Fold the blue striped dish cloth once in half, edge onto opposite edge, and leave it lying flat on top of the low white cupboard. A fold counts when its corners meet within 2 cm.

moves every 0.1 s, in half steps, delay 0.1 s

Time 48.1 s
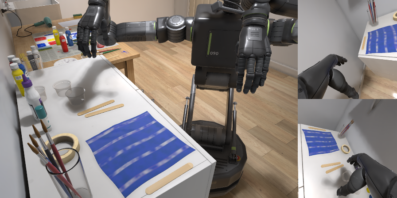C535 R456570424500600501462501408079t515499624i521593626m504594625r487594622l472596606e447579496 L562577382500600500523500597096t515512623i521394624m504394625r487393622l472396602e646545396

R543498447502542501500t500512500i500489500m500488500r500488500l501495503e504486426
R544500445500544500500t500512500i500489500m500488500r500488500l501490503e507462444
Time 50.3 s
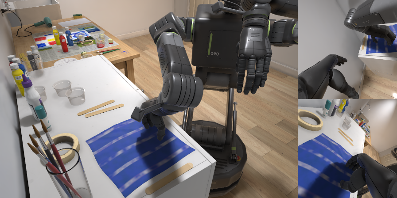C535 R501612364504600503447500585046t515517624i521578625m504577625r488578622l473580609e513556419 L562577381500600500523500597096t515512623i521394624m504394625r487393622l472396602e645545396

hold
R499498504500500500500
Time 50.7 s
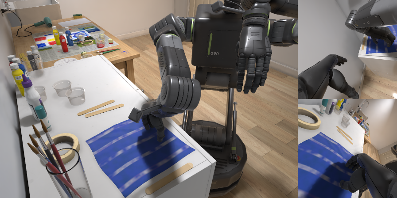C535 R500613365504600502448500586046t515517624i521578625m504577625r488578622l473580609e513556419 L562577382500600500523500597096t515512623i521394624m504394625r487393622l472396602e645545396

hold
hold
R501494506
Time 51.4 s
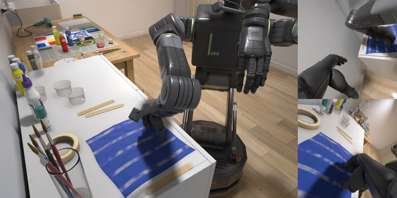C535 R501612365504600503448500586046t515517624i521578625m504577625r488578622l473580609e513556420 L562577382500600500523500597096t515512623i521394624m504394625r487393622l472396602e645545396

R500508507
R498516511
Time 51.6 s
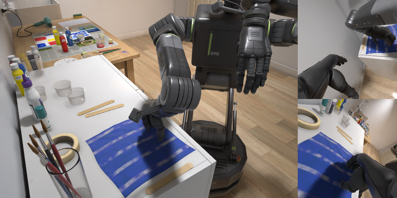C535 R500613365504600503448500586046t515517624i521578625m504577625r488578622l473580609e512555420 L562577382500600500523500597096t515512623i521394624m504394625r487393622l472396602e645545396

R498520511501500498500
R499518509
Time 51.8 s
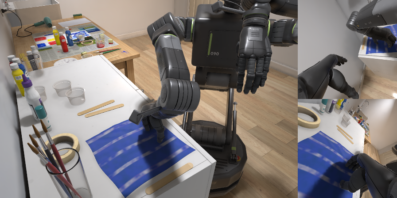C535 R500616366504600503448500586046t515517624i521578625m504577625r488578622l473580609e511555420 L562577382500600500523500597096t515512623i521394624m504394625r487393622l472396602e645545396

R501514506
R502508504
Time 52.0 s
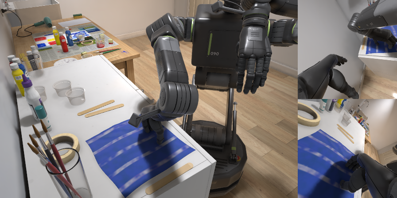C535 R500617367505600503448500586046t515517624i521578625m504577625r488578622l473580609e511556420 L562577382500600500523500597096t515512623i521394624m504394625r487393622l472396602e645545396

R502504504
R501506503
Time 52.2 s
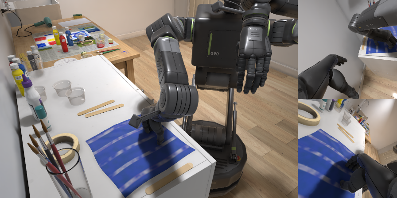C535 R500618367505600503448500586046t515516624i521577625m504577625r488578622l473580609e511556420 L562577382500600500523500597096t515512623i521394624m504394625r487393622l472396602e645545396

hold
R502504504500500500500i500500501
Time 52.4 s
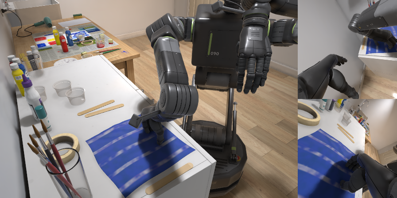C535 R500618367504600503448500586046t515516624i521577625m504577625r488578622l473580609e511556420 L562577382500600500523500597096t515512623i521394624m504394625r487393622l472396602e645545396

R507504507
R515504510t500500501
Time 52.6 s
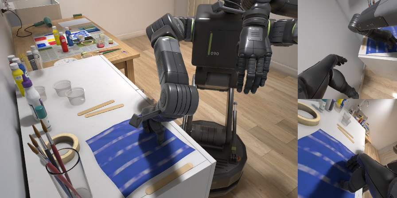C535 R500618367504600503448499586046t515516624i521577625m504577625r488578622l473580609e511555420 L562577382500600500523500597096t515512623i521394624m504394625r487393622l472396602e645545396

R522504515
R526504518
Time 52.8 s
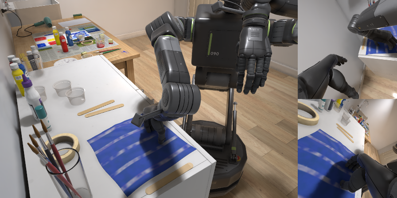C535 R502618368504600503448499586046t515516625i521577626m504577625r488578622l473580609e510554421 L562577382500600500523500597096t515512623i521394624m504394625r487393622l472396602e645545396

R528504519
R526504518
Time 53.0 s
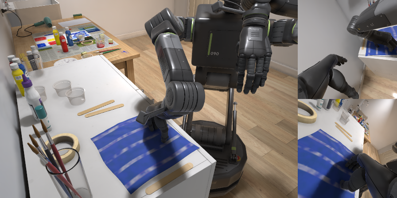C535 R505618370504600503448500586046t516516625i521577626m504577625r488578622l473580609e510551422 L562577382500600500523500597096t515512623i521394624m504394625r487393622l472396602e645545396

R526502518
R525502517
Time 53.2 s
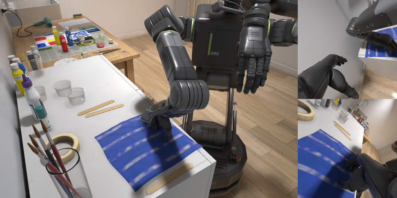C535 R508618372504600503448500586046t516516625i521577626m504577625r488578622l473580609e510549422 L562577382500600500523500597096t515512623i521394624m504394625r487393622l472396602e645545396

R522502515
R515502510t499500499
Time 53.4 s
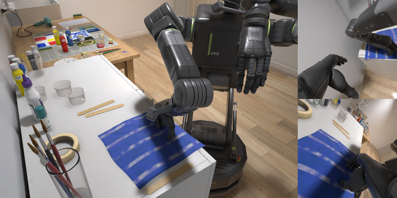C535 R510617373504600503448500586046t516516625i521577626m504577625r488578622l473580609e510548423 L562577382500600500523500597096t515512623i521394624m504394625r487393622l472396602e645545396

R510502507i500501499
R504502505
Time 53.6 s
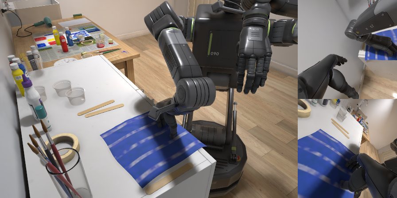C535 R511618373504600503448500586046t515517624i521577625m504577625r488578622l473580609e510548423 L562577382500600500523500597096t515512623i521394624m504394625r487393622l472396602e645545396

hold
hold
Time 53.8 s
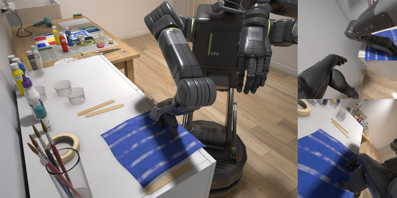C535 R511618373504600503448500586046t515516624i521578625m504577625r488578622l473580609e510548423 L562577382500600500523500597096t515512623i521394624m504394625r487393622l472396602e645545396

hold
R499486504500502500500t500497501i500503501m500503500r500503500l500502500 Lt500495501i500505501m500505500r500505500l500503502
R497470505498506499500t500496501e483498503 Lt500490501i500510501m500511500r500511500l500508504
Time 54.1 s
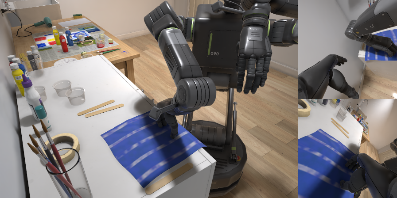C535 R511616373504600503449500586049t515515625i521580625m504579625r488579622l473581609e509547423 L562577382500600500523500597096t515509624i521398625m504397625r488396622l472397603e645545396

R492462509493520500500t500497500m500502500r500502500e461498512 Lt500489501i500512501m500512500r500512500l500509504
R484464513487536498500t500500499e446496519 L499498502t500487500i500512500m500512500r500512500l501508504
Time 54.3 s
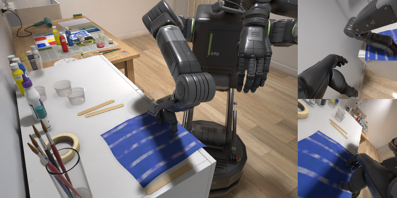C535 R510613374505600500454502589052t515513625i521581626m504580625r488580622l473582609e506547425 L562577382500600500523500597083t515503624i521405626m504404625r488403622l472403606e645545396

R479466517484544499500t500501500i500499500e440494524 L491498496500502500500t500488500i500511500m500512500r500512500l501506503
R476472518486546500500 L478500485500508500500t500488500i500511500m500512500r500512500l500510502
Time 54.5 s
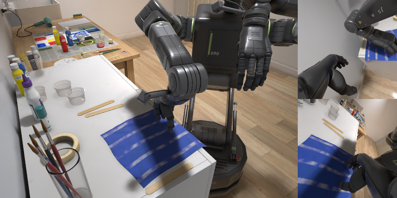C535 R508610375505600494469508595051t515514624i521580626m504580625r488580622l473582609e499545428 L562577381500600500524500597068t515495624i521412626m504411625r488411622l472406608e645545396

R474478516488546499500 L453502466500516500500t500495500i500502500m500501500r500506500
R472480517491548499500 L429502447500522500500t500485499i500506500m500503500r500505500l500508500
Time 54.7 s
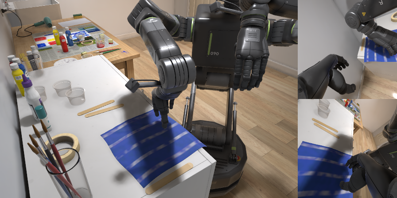C535 R505607376503599488486512598051t515514625i521580626m504580625r488580622l473582609e494544431 L557577378500600500529499596058t515489624i521417626m504416625r488417622l472414609e642546395

R469486520494548498500 L417508441500526500500t500497500i500503500m500504500l500502500
R467488521496548499500 L415514437499528502500t500493500i500505500m500504500l500502500
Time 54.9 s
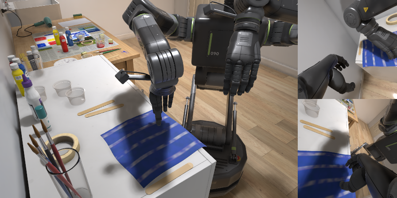C535 R501606379500599485508515599051t515514625i521580626m504580625r488580622l473582609e489543434 L546579370501600501540499591049t515483624i521420626m504418625r488419622l472417609e635548395

R467492521498546499500 L416520438499528502500t500504500i500501500m500503500
R469494520499546497500 L420526441497528501500e430526501
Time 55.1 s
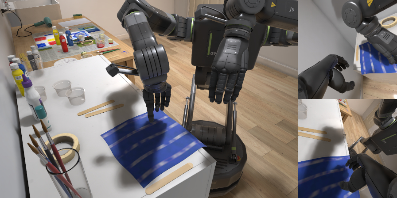C535 R497605380498599485525515596051t515514625i521580626m504580625r488580622l473582609e485543436 L537581363501600501550498587049t515484624i521421626m504419625r488420622l472418609e627551394

R469498520502548497500e460518519 L421536442496528502500e430532503
R469504517505548496500 L426546445498528503500e427540504
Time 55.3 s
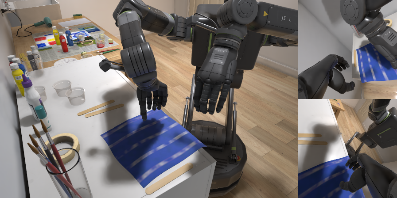C535 R494605382497599485538515591051t515514625i521580626m504580625r488580622l473582609e481544439 L530584358501600501556499583050t515486624i521420626m504420625r488420622l472418609e620554395

R469508517508546496500 L433562450499528502500e431538509
R470510516511546495500 L441572455499528502500e436538512
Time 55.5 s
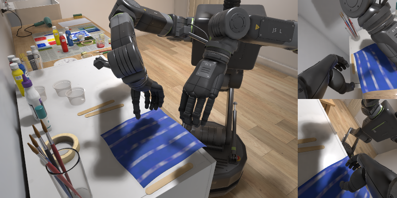C535 R490607384497599490557510582051t515514625i521580626m504580625r488580622l473582609e477545441 L521593352501600501566498575051t515486624i521420626m504420625r488420622l472418609e612558396

R475516515512546493500e473536508 L458582466498528503500e457550507
R479522513512544493500 L471590478498526503500
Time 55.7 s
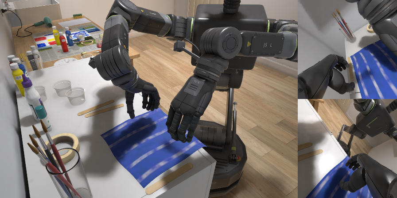C535 R487609386498600495570505571051t515514625i521580626m504580625r488580622l473582609e474548443 L517602348501600501574499567051t515486624i521420626m504420625r488420622l472418609e607562396

R486518507511532495500 L486574488499520502500
R495512504508520496500 L495546497499514502500
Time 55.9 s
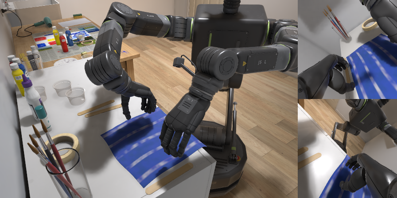C535 R485611386499600498576502565051t515514625i521580626m504580625r488580622l473582609e472551443 L515608347501600501578499563051t515486624i521420626m504420625r488420622l472418609e605568396

R502506504504512498500 L503520499
hold
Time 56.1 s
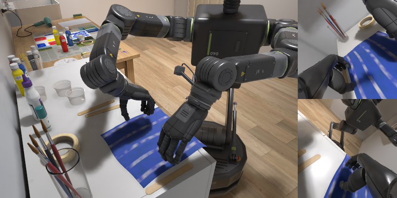C535 R485612386500600500580500560051t515514625i521580626m504580625r488580622l473582609e472552443 L515611347500600500579500561051t515486624i521420626m504420625r488420622l472418609e605570396

hold
hold
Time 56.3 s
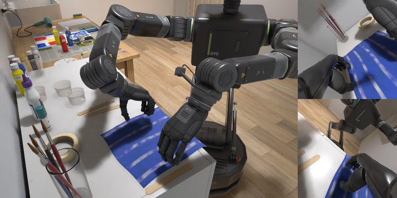C535 R485612387500600500580500560051t515514625i521580626m504580625r488580622l473582609e472552444 L515611347500600500579500561051t515486624i521420626m504420625r488420622l472418609e605570396

L503500502
hold
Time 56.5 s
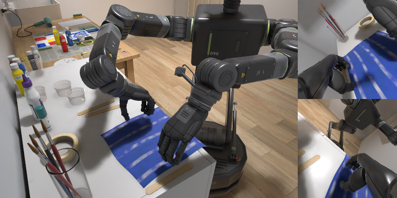C535 R485612386500600500580500561051t515514625i521580626m504580625r488580622l473582609e472552443 L515611347500600500579500561051t515486624i521420626m504420625r488420622l472418609e605570396

R504498501
hold
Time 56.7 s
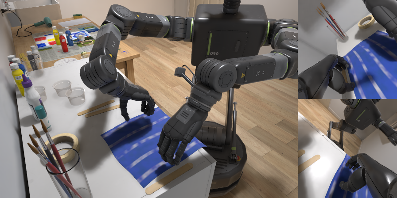C535 R485612386500600500580500561051t515514625i521580626m504580625r488580622l473582609e472552443 L515611347500600500579500561051t515486624i521420626m504420625r488420622l472418609e605570396

hold
hold
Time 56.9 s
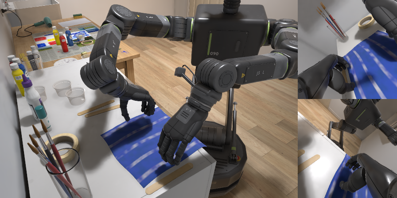C535 R486612386500600500580500561051t515514625i521580626m504580625r488580622l473582609e472552443 L515611347500600500579500561051t515486624i521420626m504420625r488420622l472418609e605570396

R503504502 L503504502
R503516502500498500500 L503516502
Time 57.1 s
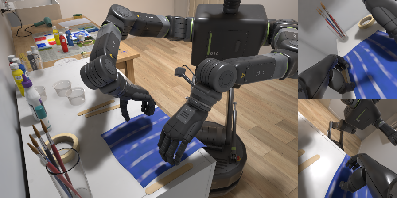C535 R486612386500600500580500561051t515514625i521580626m504580625r488580622l473582609e472552443 L515611347500600500579500561051t515486624i521420626m504420625r488420622l472418609e605570396

R502522504 L505526503
R501522503 L505526503
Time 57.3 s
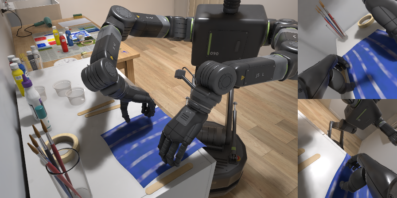C535 R486615386500600500579500561051t515514625i521580626m504580625r488580622l473582609e472554443 L515615347500600500579500561051t515486624i521420626m504420625r488420622l472418609e606572396

R501518503 L502520504
R502512501 L502514504
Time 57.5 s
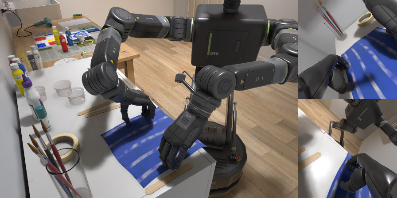C535 R485617386500600500579500561051t515514625i521580626m504580625r488580622l473582609e471555443 L515617347500600500579500561051t515486624i521420626m504420625r488420622l472418609e606573395

R503506502 L502508504
R503506502 L503508502
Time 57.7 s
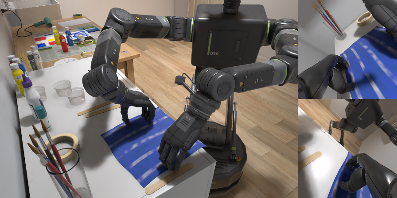C535 R486618387500600500579500561051t515514625i521579626m504580625r488580622l473582609e471555443 L515618347499600499579501561051t515486624i521420626m504420625r488420622l472418609e606574395

R502506501 L503508502501500498500
Ri500501500
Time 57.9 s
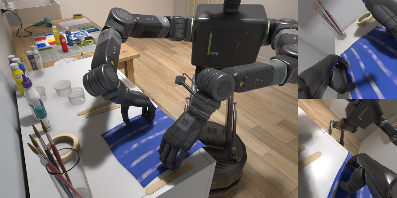C535 R486618387500600500579500561051t515514625i521579626m504580625r488580622l473582609e471555443 L515618347499600499579501561051t515486624i521420626m504420625r488420622l472418609e606574395

Rt500500499
hold
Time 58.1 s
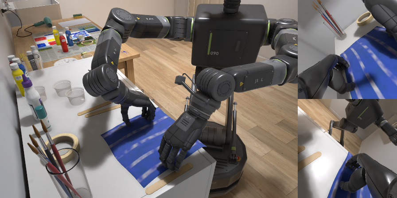C535 R486618387500600500579500561051t515514625i521579625m504580625r488580622l473582609e471555442 L515618347499600499579501561051t515486624i521420625m504420625r488420622l472418609e606574395

hold
Ri500501500 Lt500500501
Rm500501500
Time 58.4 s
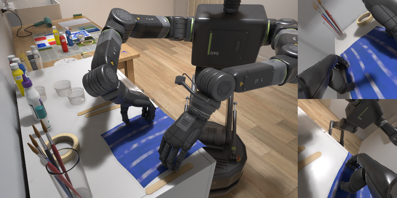C535 R486618387501600500579499561051t515513624i521579625m504580625r488580622l473582609e471556442 L515618347499600499579501561051t515486624i521420625m504420625r488420622l472418609e606574395

Rt500501500
hold
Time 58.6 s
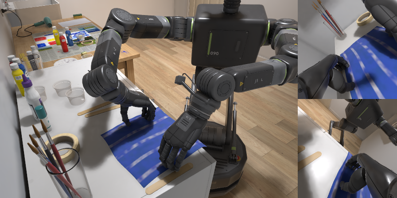C535 R486618387501600500579499561051t515513624i521579625m504580625r488580622l473582609e471556442 L515618347500600500579500561051t515486625i521420626m504420625r488420622l472418609e606574396

Rt500505500i500496500m500496500r500495500l500496500 Lt500495500i500505500m500505501r500505500l500506500
Ri500495500 L503506502m500505500
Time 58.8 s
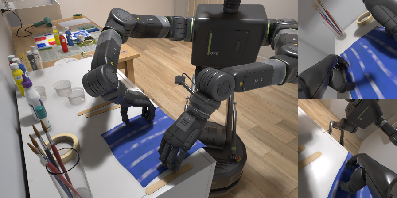C535 R486618387501600500579499561048t515515624i521579625m504578625r488578622l473580609e471556442 L515618347500600500579500561047t515485625i521422626m504422625r488422622l472421609e606574396

Rm500495500r500495500l500496500 Li500505500m500505500r500505500l500506500
Rt500504500i500495500m500496500r500495500l500496500 Lt500495500i500506500m500505500r500505500l500506500
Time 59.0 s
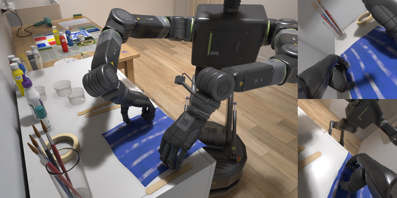C535 R486618387501600500579499561044t515517624i521576625m504575625r488575622l472578609e471556442 L515618348500600500579500561043t515483625i521424626m504425625r488425622l472425609e606574396

Rm500496500r500495500l500496500 Lm500505500r500505500l500506500
Rt500503500i500495500m500496500r500495500l500496500 Lt500495500i500506500m500505500r500505500l500506500
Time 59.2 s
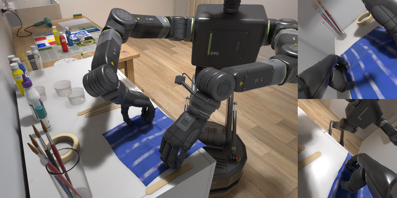C535 R486618387501600500579499561040t515519624i521575625m504573625r488571622l472575609e471555442 L515618348500600500579500561038t515481625i521428626m504429625r488428622l472429609e606574396

Rt500504500m500496500r500495500l500496500 Lt500494499i500506500m500505500r500505500l500505500
Ri500496500m500496500r500495500l500495500 Lt500493499i500506500m500505500r500505500l500505500
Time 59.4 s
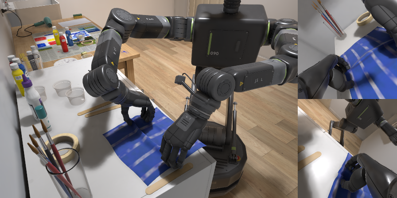C535 R486618387501600500579499561037t515520624i521573625m504571625r488569622l472573609e471555442 L515618348500600500579500561033t514479625i521430626m504431625r488431622l472431609e606574396

Rt500504500i500496500m500496500r500494500l500495500 Lt501494500i500506500m500505500r500505500l500505500
Ri500496500m500496500r500495500l500495500 Lt500496500i500506500m500505500r500505500l500505500
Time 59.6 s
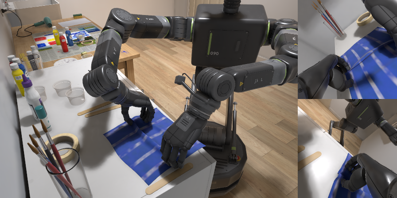C535 R486618386501600500579500561032t515522624i521570625m504568625r488565622l472569609e471555442 L515618347500600500579500561024t515474624i521434626m504435625r488435622l472435609e606574395

Rt500504500i500496500m500496500r500494500l500495500 Lt500496500i500506500m500505500r500505500l500505500
Ri500496500m500496500r500494500l500495500 Lt500495500i500506500m500505500r500505500l501505500
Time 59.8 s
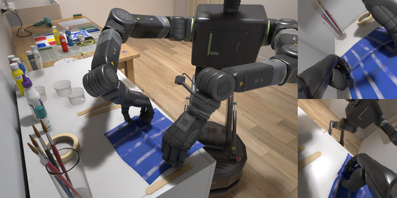C535 R486618386500600500579500561029t515523624i521569625m504566625r488562622l472567609e471555442 L515618347500600500579500561021t515473624i521437626m504437625r488437622l472438609e606574395

Rt500504500i500496500m500496500r500494500l500494500 Lt500495500i500506500m500505500r500505500l501505500
Rt500504500i500496500m500496500r500494500l500494500 Lt500495500i500506500m500505500r500505500l500505500
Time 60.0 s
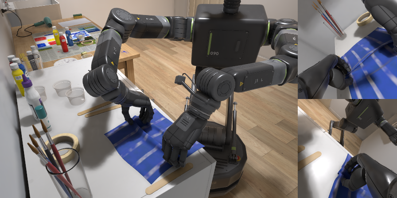C535 R486618386500600500579500561025t515525624i521566625m504564625r488558622l472563609e471555442 L515618347500600500579501561014t515470625i521441626m504440625r488440622l473441609e606574395

Ri500497500m500495500r500494500l500494500 Lt500495500i500506500m500505500r500505500l500505500
Rt501504500i500497500m500495500r500494500l500494500 Lt500495500i500506500m500505500r500505500l500505500
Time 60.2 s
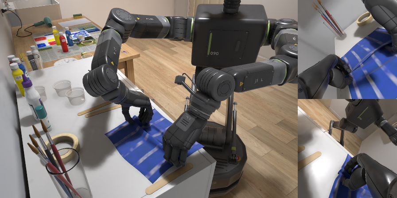C535 R486618386500600500579500561020t514527624i521564625m504560625r488554622l472558609e471555442 L515618347500600500579500561006t515466625i521445626m504444625r488444622l472445609e606574395

Rt501504500i500497500m500495500r500494500l501494500 Lt500495500i500506500m500505500r500505500l500505500
Rt501505500i500497500m500495500r500494499l501494500 Lt500494500i500507499m500505500r500505500l500505500
